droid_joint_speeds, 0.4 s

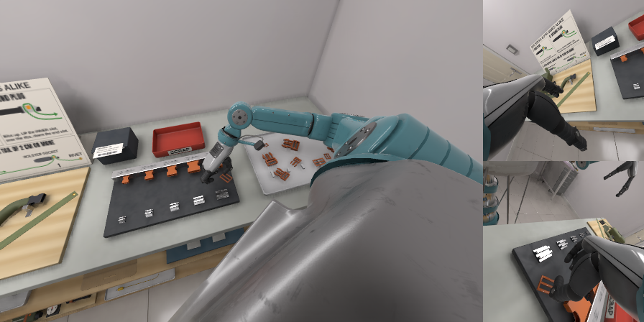R joints 22 59 -27 115 86 -69 -47, 376 -243 42, 0 0 -100, 19 98 0, 21, tips 17 22 107, 17 72 108, 6 44 74. L joints 52 36 -24 129 41 -115 44, 462 226 227, 0 0 -100, -100 0 0, 96, tips 15 12 123, 21 -106 124, 4 -106 125. Torso joints 329. Base. Head -49 52. Camera 111 -57 528, 41 -47 -78, -75 -66 0

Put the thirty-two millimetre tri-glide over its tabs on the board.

[0.12, -0.03, -0.05, -0.31, 0.26, -0.28, -0.66, 0.79, 0.000, 0.000, 0.000, 0.000, 0.000, 0.000, 0.000, 0.000, 0.000, 0.00, 0.00, 0.00, 0.00, 0.00, 0.00, 0.00, 0.00, 0.000, 0.000, 0.000, 0.000, 0.000, 0.000, 0.000, 0.000, 0.000, 0.000, 0.000, 0.000, 0.000, 0.00, 0.00]
